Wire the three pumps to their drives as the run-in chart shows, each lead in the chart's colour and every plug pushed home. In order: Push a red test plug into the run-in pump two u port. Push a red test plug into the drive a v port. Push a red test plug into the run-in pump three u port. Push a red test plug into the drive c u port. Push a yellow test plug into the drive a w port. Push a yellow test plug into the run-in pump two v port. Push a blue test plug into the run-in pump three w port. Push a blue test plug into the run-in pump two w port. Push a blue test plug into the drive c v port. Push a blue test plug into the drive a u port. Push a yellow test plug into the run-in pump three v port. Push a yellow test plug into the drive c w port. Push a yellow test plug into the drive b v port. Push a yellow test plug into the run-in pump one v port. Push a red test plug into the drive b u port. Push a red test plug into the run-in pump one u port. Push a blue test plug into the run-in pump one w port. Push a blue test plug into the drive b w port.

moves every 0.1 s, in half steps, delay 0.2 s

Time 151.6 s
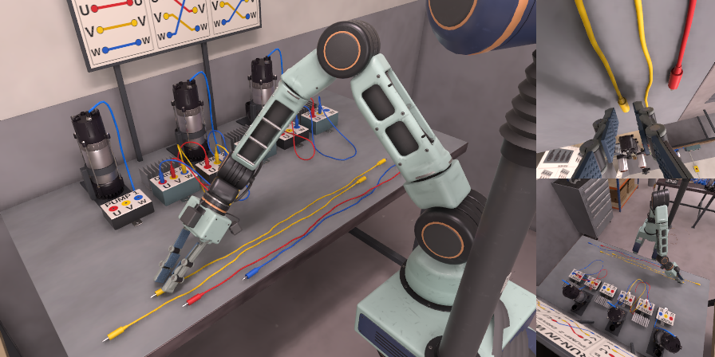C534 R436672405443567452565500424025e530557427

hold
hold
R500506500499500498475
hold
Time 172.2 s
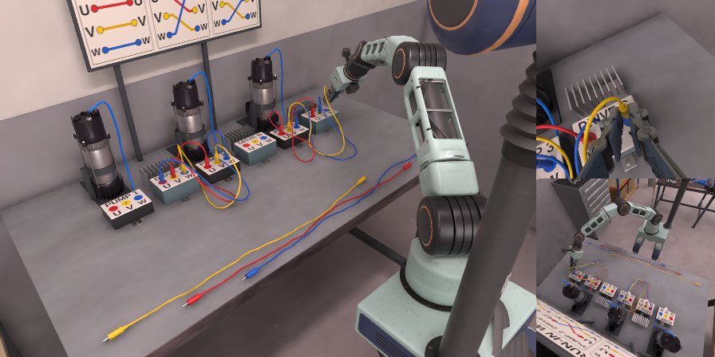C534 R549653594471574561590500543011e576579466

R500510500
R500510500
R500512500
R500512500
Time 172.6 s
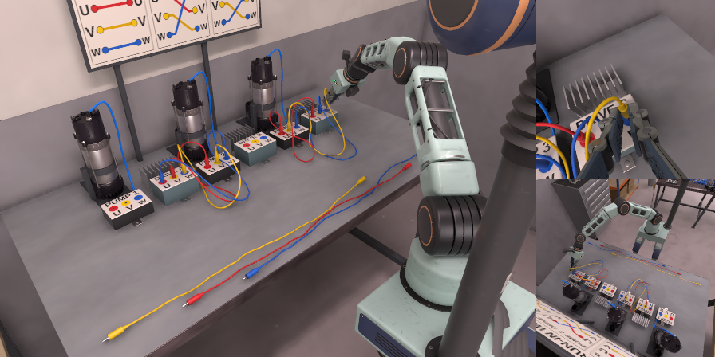C534 R549655594472573562590499543011e576578466

R500510500
R499512498
R499514498
R499516498
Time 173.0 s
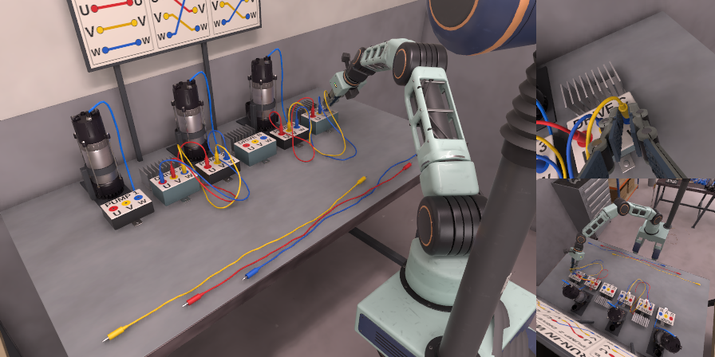C534 R549657594472573562590499543011e576579467

R501520497
R501524497
R501522496
R501526496
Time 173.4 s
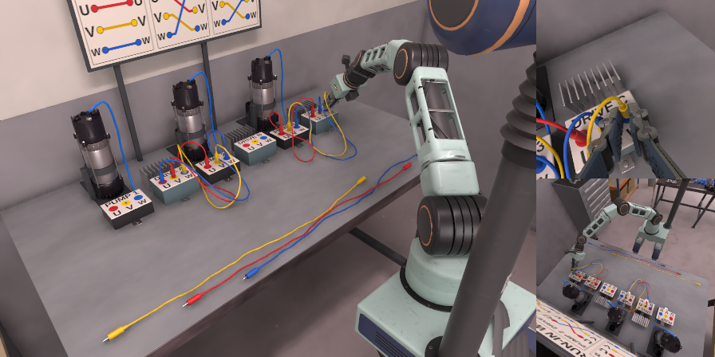C534 R549658593472572563590498543011e577579467

R501530496
R500536494
R500540494
R500544494
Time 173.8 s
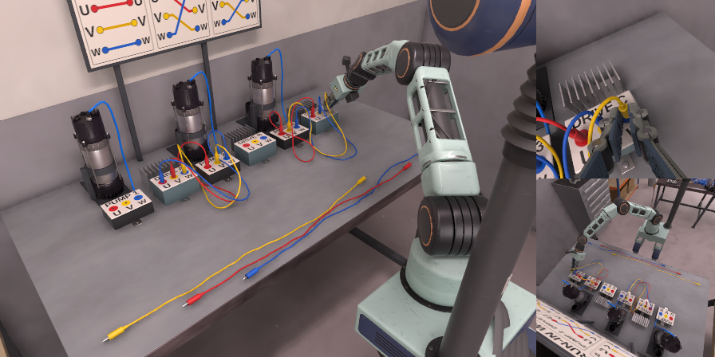C534 R549659593471571564590498543011e578579467

R500548494
R501552491
R501548489
R501552489
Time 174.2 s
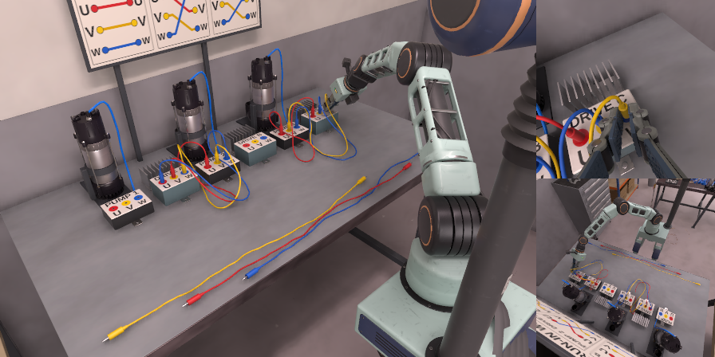C534 R549660593471570565591498542011e579579467

R501558489
R502562487
R499506504498500501500
hold
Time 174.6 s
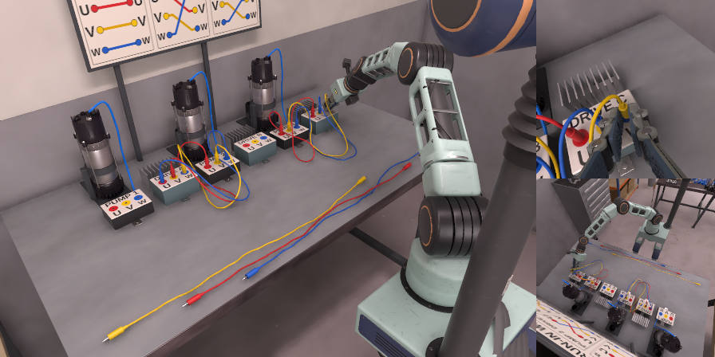C534 R549660593471569566591498542011e579580467

hold
hold
hold
hold
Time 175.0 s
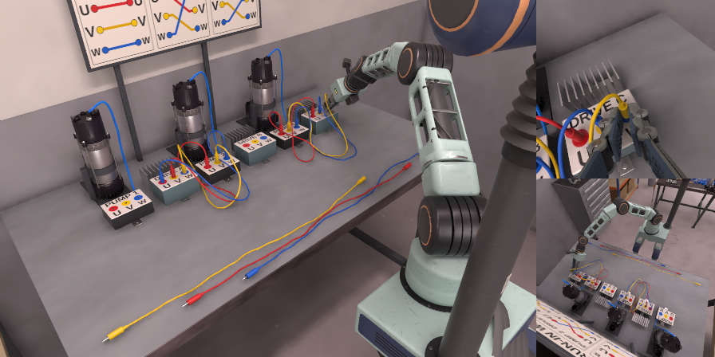C534 R549660594471570565591498542011e579579467

R499508503
R499510503
R499512503
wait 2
R501502502
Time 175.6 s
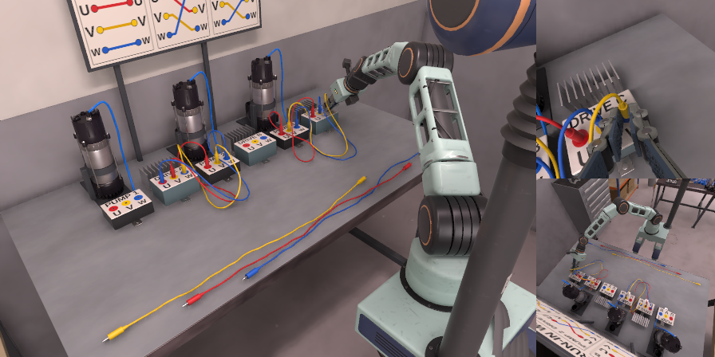C534 R549660594471570566591498542011e579579467

hold
hold
hold
R499502503500500500511
hold
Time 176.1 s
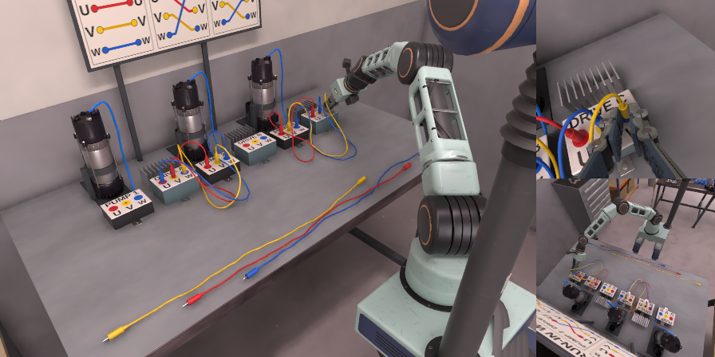C534 R549660594471570565591498542011e579579467

hold
hold
R505496490
R516488465
